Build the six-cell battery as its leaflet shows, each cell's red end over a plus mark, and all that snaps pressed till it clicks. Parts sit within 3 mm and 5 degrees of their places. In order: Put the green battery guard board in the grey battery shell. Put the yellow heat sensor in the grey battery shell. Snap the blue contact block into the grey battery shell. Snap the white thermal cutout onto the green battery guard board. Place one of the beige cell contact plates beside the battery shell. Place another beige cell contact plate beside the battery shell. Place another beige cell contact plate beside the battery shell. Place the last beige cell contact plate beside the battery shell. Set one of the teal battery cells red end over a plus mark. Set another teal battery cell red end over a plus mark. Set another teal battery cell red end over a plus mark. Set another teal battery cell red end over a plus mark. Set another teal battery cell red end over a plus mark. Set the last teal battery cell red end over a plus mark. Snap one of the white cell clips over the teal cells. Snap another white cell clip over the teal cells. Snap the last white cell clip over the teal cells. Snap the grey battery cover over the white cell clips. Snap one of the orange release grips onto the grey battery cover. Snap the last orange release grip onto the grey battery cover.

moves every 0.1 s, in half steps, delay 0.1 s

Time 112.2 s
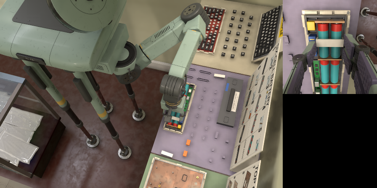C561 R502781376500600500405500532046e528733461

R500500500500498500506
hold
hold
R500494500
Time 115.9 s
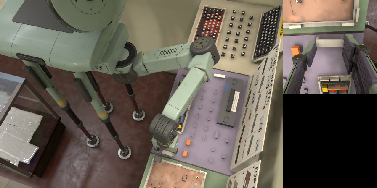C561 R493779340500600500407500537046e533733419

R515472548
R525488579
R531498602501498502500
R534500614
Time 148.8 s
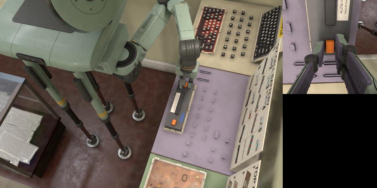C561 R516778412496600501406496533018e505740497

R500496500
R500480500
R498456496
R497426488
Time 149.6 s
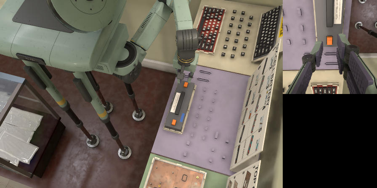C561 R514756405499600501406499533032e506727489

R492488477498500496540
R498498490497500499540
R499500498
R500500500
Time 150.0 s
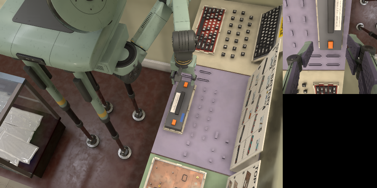C561 R513754402500600500406500533067e507724486

hold
hold
hold
hold
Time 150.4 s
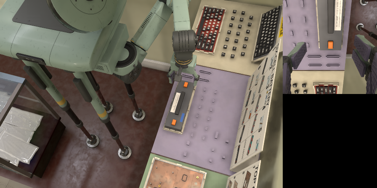C561 R513754402500600500406500533080e507725486

hold
hold
hold
hold
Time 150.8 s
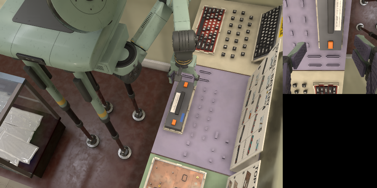C561 R513754402500600500406500533080e507725486

hold
hold
hold
hold
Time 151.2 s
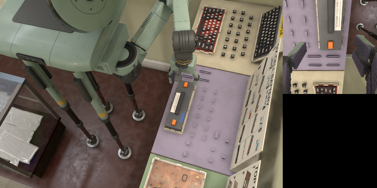C561 R513754402500600500406500533080e507725486

done
